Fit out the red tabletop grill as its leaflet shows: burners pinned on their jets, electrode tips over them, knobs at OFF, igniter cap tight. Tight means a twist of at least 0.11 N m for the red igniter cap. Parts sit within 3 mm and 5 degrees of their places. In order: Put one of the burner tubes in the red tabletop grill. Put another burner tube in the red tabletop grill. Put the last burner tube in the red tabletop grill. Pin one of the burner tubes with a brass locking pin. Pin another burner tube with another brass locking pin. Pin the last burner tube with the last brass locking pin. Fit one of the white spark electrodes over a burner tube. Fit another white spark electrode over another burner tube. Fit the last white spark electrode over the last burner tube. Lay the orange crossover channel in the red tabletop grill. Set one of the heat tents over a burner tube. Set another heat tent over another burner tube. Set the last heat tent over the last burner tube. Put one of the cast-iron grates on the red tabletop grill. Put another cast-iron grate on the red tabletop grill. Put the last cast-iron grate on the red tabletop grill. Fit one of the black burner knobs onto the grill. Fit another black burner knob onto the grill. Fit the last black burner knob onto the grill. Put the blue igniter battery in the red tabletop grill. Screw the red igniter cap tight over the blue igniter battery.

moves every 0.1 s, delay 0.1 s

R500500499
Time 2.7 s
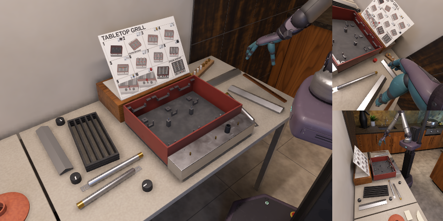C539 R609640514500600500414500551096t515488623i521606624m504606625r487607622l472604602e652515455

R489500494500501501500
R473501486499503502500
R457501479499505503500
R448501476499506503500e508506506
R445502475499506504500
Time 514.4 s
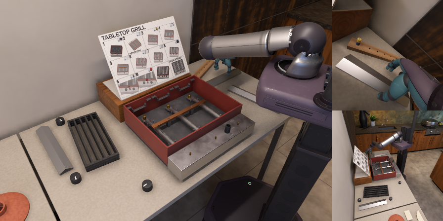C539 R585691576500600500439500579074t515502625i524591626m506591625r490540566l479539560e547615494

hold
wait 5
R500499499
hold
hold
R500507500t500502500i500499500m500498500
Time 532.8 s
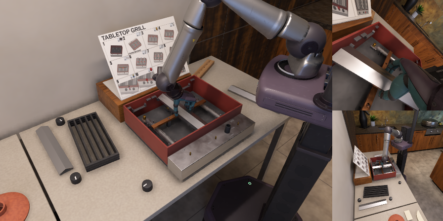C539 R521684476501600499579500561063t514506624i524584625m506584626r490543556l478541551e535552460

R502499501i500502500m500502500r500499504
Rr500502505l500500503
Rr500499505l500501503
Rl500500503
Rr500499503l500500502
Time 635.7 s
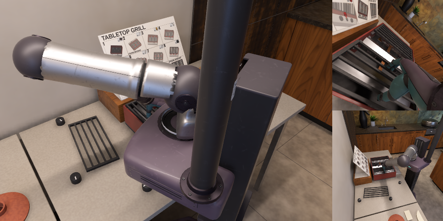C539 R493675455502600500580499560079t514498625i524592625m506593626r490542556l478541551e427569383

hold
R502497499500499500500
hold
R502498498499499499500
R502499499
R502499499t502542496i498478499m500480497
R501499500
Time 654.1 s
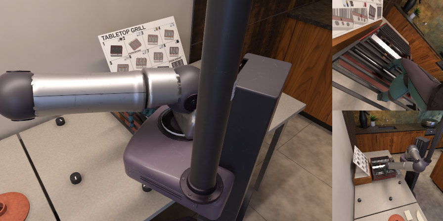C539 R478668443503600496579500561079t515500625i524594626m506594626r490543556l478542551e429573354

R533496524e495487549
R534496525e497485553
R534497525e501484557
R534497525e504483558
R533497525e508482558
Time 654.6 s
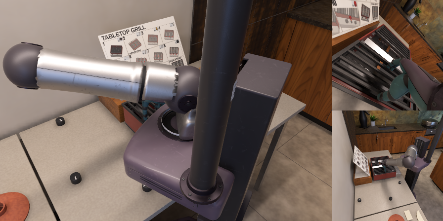C539 R491668452503600496579500561079t515500625i524594626m506594626r490543556l478542551e427568375

R533496525e513480558
R533496524e519480561
R533496524e523479560
R533496523e526480557
R533496523e521493547
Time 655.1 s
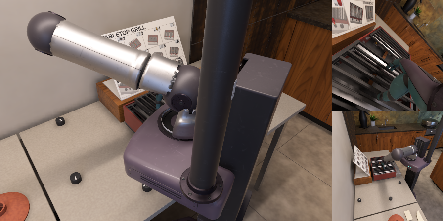C539 R505669463503600496579500561079t515500625i524593626m506594626r490543556l478542551e434558405

R532496522e515505536
R527496518e509512525
R520497513e506511517
R514497509e505508512
R512497507e504507509
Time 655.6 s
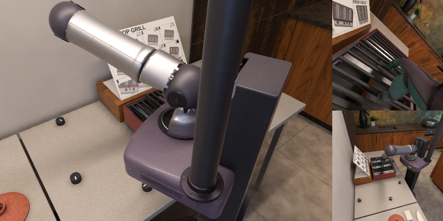C539 R516669471503600496579500561079t515500625i524594626m506594626r490543556l478542551e438561416

R512497507e504507509
R511498506e504507509
R510498505e505501508
R509497504
R506496503
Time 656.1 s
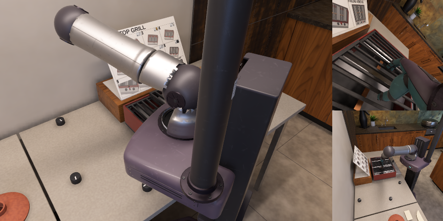C539 R520670474503600496579500561079t514500625i524593626m506594626r490543556l478542551e440564419

R504495501
hold
Rt503543495i498476499
hold
hold
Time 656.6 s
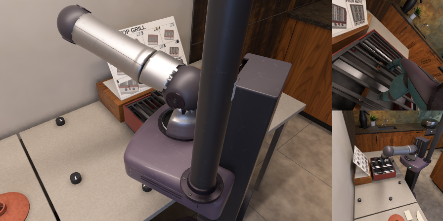C539 R521670475503600496579500561079t515500625i524593625m506594626r490543556l478542551e440564420

hold
hold
R501496498
hold
hold
R501496498
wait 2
R501497499
R501498500
R501499500
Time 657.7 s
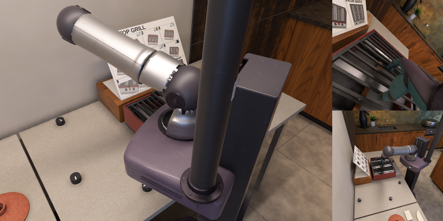C539 R521670475503600496579500561079t515500625i524593625m506594626r490543556l478542551e440564420

R501499500
R501500499
R501500499
R500499500
R500498501
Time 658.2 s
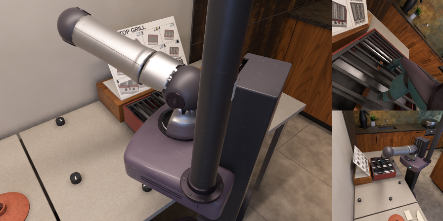C539 R520671475503600496579500561079t515500625i524593625m506594626r490543556l478542551e440566420

R500498500501500500500
R501498499
R501499498501500501500
R501499498501500501500
R501499499
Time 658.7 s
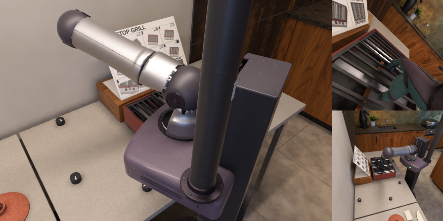C539 R520672475503600497579500561079t515500625i524593625m506594626r490543556l478542551e439567420

R501499499502500501500
R502499499
R502499499
R501498499
hold
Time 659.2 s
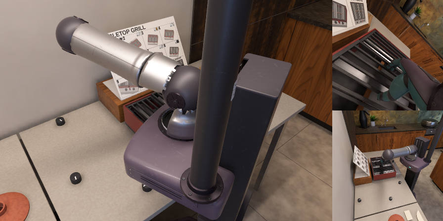C539 R520674475502600499579499561079t515500625i524593625m506594626r490543556l478542551e438571419

hold
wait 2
R501497499
Rt501543494m500479497
R501498499501499501500
R501499499
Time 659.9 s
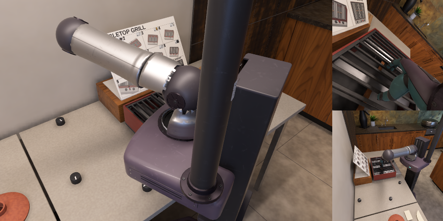C539 R520674475502600499579499561079t515500625i524593625m506594626r490543556l478542551e438572419

R501499498
R501499498
R501499499
R501499499
R501500499
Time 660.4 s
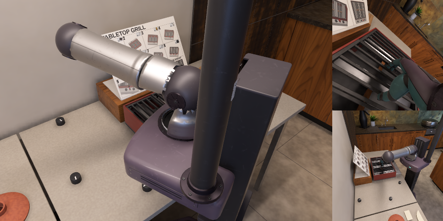C539 R520675475501600500579500562079t515500624i524594625m506594626r490543556l478542551e437575418

R501500499
hold
R500498499
hold
hold
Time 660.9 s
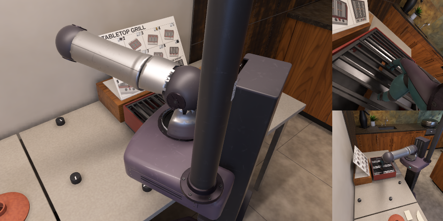C539 R521676475501600500579499562079t515500624i524593625m506594625r490543556l478542551e436576418

hold
hold
R501498499
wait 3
R501501499t501522500i499488500m500489499
Rt499500500i500500501m500499500
Rt500498500i500502500m500502500
Rt500496500i500504500m500504500
hold
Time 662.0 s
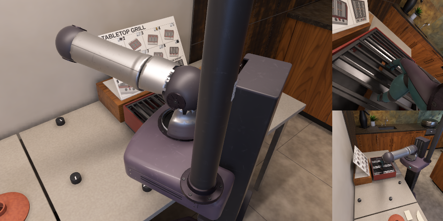C539 R521676475501600500579499562085t515496624i524596625m506596625r490543556l478542551e436577418

hold
Rr500498504l500499503
hold
Rr500498507l501498506
Rt500501500r500500504l500499504
Rr500500504l500500503
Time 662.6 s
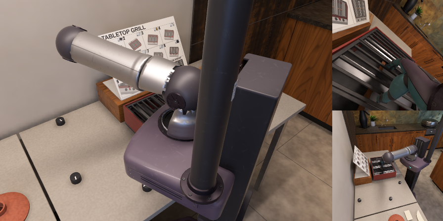C539 R521677475501600500579499562089t515495624i524598625m506598625r490541560l478540554e436577418

Rl500500502
Rr500500502
Rr500499503l501499502
Rr500499502
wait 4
R500499501
hold
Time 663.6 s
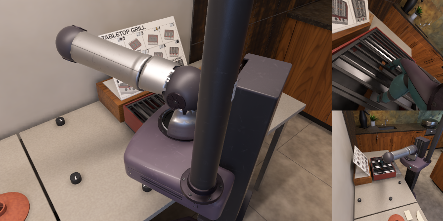C539 R521677475501600500579499562088t515496624i524598625m506598625r490540566l479539559e436577418

hold
R501500499
hold
hold
R501496499
R501492500
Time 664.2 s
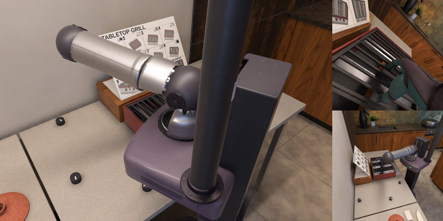C539 R520677475501600500579499562088t515496624i524598625m506598625r490540566l479539559e437576419

R501489500
R500487500
R498484498
R495480495
R493478493500501501500
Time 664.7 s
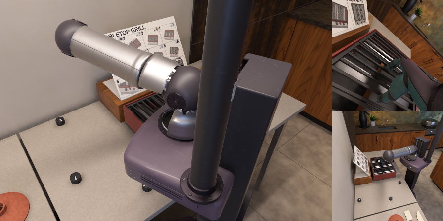C539 R520673475501600500579499562088t515496624i524598625m506598625r490540566l479539559e437572418

R492477492
R493481494
R494485495
R496490496
R498493497
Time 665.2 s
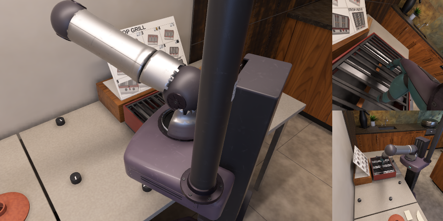C539 R517665473500600500579500561088t515496624i524598625m506598625r490540566l479539559e439558415

hold
hold
hold
hold
R485499489500494500500t500501500i500499500m500499500
R468497479500488500500t500502500
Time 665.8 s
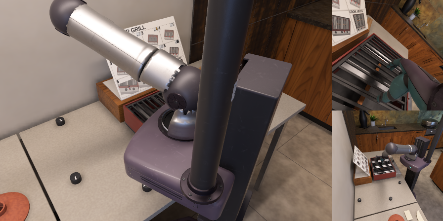C539 R516663472500600500579500561088t515496624i524598625m506598625r490540566l479539559e440555414

R453495470500483500500t500506501i500497501m500497500r500500499
R448493467500481500500t500502500i500499500m500499500r499500500
R447493466500481500500t500506501i500497500m500497500r500500499
R448494467500480501500t500500499r500500501
R448494466500480501500t500504500i500499500m500497500r501500500
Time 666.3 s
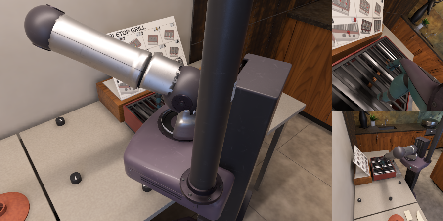C539 R499661462501600500565500576081t515500625i524595626m506596625r490540565l479539559e432556392

R449495467500480500500t500498500m500499500r500500501
R453497471500480500500t500499500
R458499477500479500500i500499500m500499500
R462501482499478501500
R464502485499478501500i500501500m500499500
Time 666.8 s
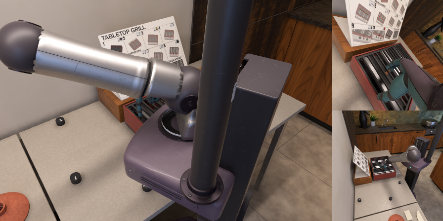C539 R478659449501600500539499592078t515500624i524594626m506593625r490540566l479539559e431557360

R464503486499478501500t500505500i500498500m500497500r500500499
R463503487500478500500t500502500m500499500r499500500
R463503486500478500500t500506500i500497500m500497500r500500499
R463503486500478500500t500499500m500499500r500500501
R465503486500478501500t500499500i500499500
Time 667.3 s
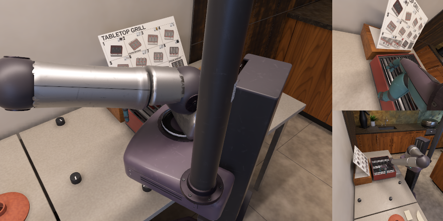C539 R464661444501600500512500599073t515503624i524592626m506591625r490540566l479539559e433564347

R465504487500477501500t500499500i500499500
R466504487500477501500i500499500
R465503487500477501500i500501500r500500499
R465503487500478500500t500505500i500498500m500497500
R466503487500478500500t500501500m500498500
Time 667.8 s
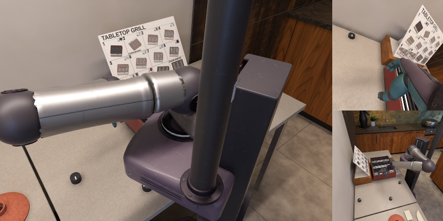C539 R449662439501600500480500598072t515504624i524591626m506590625r490540567l479539559e436574335

R468505492501478500500t500505500i500497500m500497500
R470506498501477499500t500499500m500499500
R471507503502477499500
R472507505502476498500t500501500
R473507506503476498500t500501500i500499500
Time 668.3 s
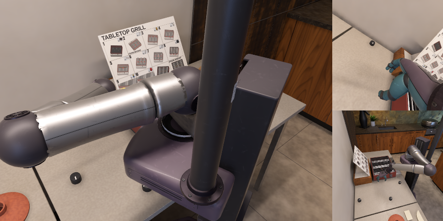C539 R435664436502600501451500587067t515506624i524588626m506587625r490540566l479539559e437583332

R474507505503478498500t500501500
R482506504502484499500
Rt500499500
hold
hold
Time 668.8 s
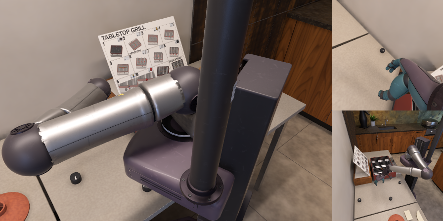C539 R426667438504600505429499571066t515507624i524587626m506587625r490540566l479539559e436593334

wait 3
R501499501
hold
hold
R492502502501492499500t500503500i500499500m500498500
R483505503502485499500t500507500i500497500m500496500r500500498l500500499
R475507504502479498500t500503500i500499500m500498500r499500500l500500501
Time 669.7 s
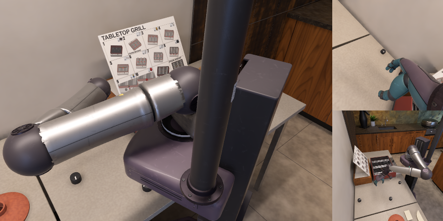C539 R425667438504600506427499568065t515507624i524587625m506587625r490540566l479539559e435593335

R473508504503477498500t500508500i500495500m500495500r500500498l500500498
R472508504503477498500t500498500i500499500m500501500r500500501l500500501
R472508504503477498500t500498500m501500500
R472509504502477498500m500502500
R472509505503476498500m501500500e496520519
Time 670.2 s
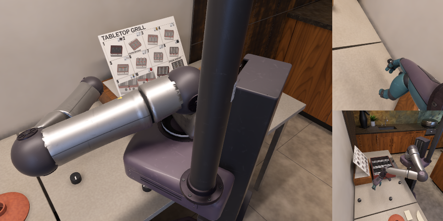C539 R413671440505599511409500542059t515510625i524584626m506584625r490540566l479539559e434600340

R474511511503476499500m500499500e495523525
R475513517504476500500t500501500
R476515523504476501500i500499500
R477516526505475501500i500500499
R477515526505475501500i500499500
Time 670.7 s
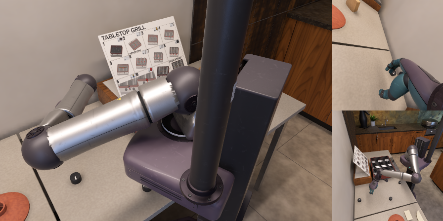C539 R401676447501598518400500506059t515510625i524584625m507583625r490540566l479539560e431610354

R477515526505475501500e492503546
R476514526505475501500m500499500e490490549
R476514527505475502500e491489551
R476514527505475502500t500505500i500497500m500497500r500500499l500500499e495494551
R476515527505476501500t500501500i500499500m500499500r500500501l501500500e498496552
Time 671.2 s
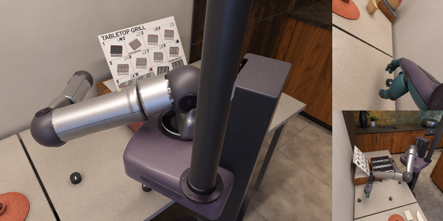C539 R390683458493597524404500471057t515511625i524583625m507582625r490540566l479539560e428610373

R476515528504480501500e501498552
R477517530503485501500m500501500r500500501e505503550
R479518531501490502500e509509549
R481518530501492502500
R484516526501493501500
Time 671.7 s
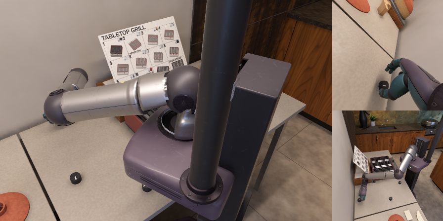C539 R381690470486596525413500451056t515512625i524582625m507582625r490540566l479539560e430611393

R488512520501494501500
R492508513
R496504508
hold
hold
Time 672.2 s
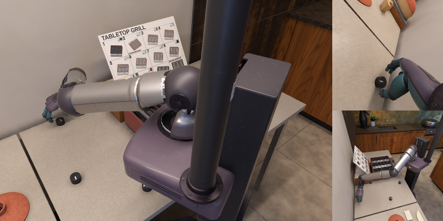C539 R377694476485596525416500446056t515512625i524582625m507582625r490540566l479539560e433613402

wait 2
R500503502
R498507504
R497510506
R497511507
R498511506
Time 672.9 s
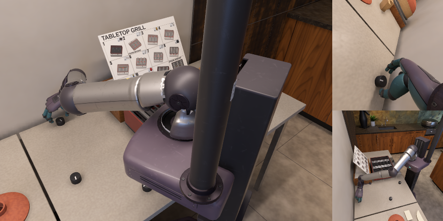C539 R376696477484596525415500447056t515512625i524582625m507582625r490540566l479539560e435614406

R500511504
R500510502
R501509501
R501508500
R501507500
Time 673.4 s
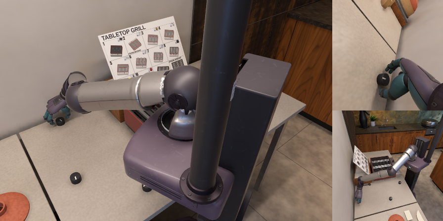C539 R375700479485596525415500447056t515512625i524582625m507582625r490540566l479539560e437616409

hold
hold
R501501500
R501500500
hold
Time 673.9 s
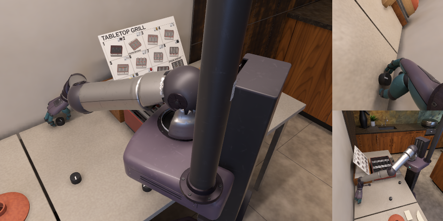C539 R375702479484596525415500447056t515512625i524582625m507582625r490540566l479539560e438617410

hold
hold
hold
R501499499
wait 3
R501499499t500506500i500494500m500494500
R501499498t500505500i500495500m500495500
Rt500505500i500495500m500495500
Rt500504500i500495500m500495500
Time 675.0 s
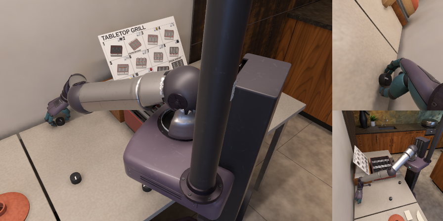C539 R375702478484596525415500447046t515516625i524577625m507577625r490540566l479539560e438617409

Rt500504500i500495500m500495500
Rt500504500i500495500m500495500
Rt500504500i500495500m500495500
Rt500504500i500495500m500495500
Rt500500499i500494500m500499500
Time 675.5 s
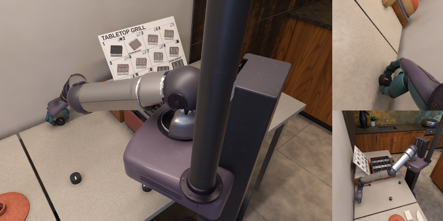C539 R375702478484596525415500447036t515520625i524570626m506571626r490540566l479539560e438617409

Rt500505499i500498499m500498499r500500499
Rt501514497i499495498m500494497r500500497l500500498
Rt501521496i499493498m499491497l500500497
Rt501516497i499494499m499493498r500500497
Rt501515497i499493499m500492498r500500497l501500497
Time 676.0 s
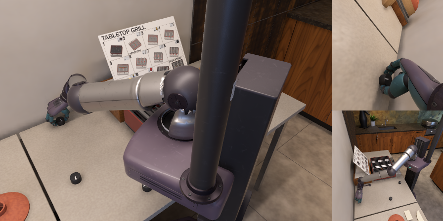C539 R375702478484596525415500447032t515523624i524569625m506570625r490540564l479539557e438617409

Rr500500497
Ri499492498m500491497r500500497l501500498
Rt501516496r500500497l500500498
Rl500500498
Rm500491497r500501497l500500498
Rt501517496l500501498
Ri499492498m500490497
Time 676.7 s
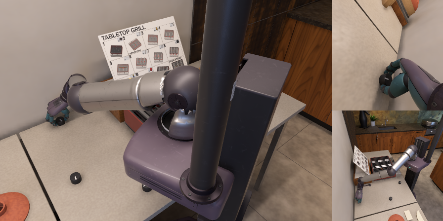C539 R375702478484596525415500447032t516523624i524569625m506570625r490540558l479539553e438617409

Rr499501499
Rt501518496l500501499
Ri499491498r500501499
Rt501519495r500501499l500501499
hold
R501498499t501520495m500489497r500501499l500501500
R501495499m500489496r500501499
R502492499
R502490499e498499496
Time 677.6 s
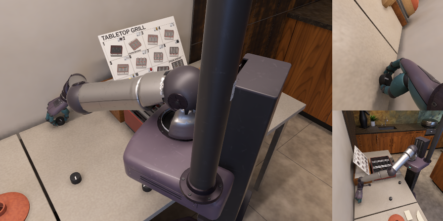C539 R375702478484596525415500447031t515523624i524568625m507570625r490543556l478542551e437617409

R504487496
R508483491
R512479486
R514477483
R513479483
